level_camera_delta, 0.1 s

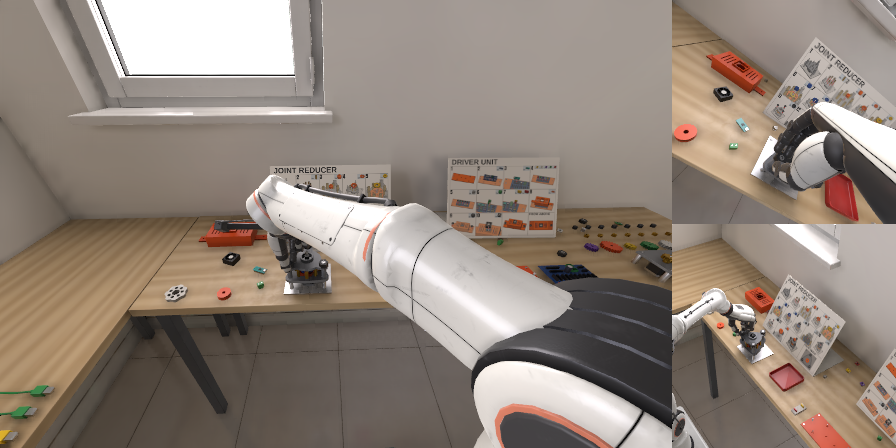R -132 473 517, -2 100 1, -4 -1 100, 14, tips 21 51 176, 34 86 178, 8 87 177, -14 57 88, -30 56 80. Base. Camera 586, 0 56 83, 100 0 0

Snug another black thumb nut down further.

R499501500499537499486t503525490i498485495m499486494r500500496l500501497 B500500500
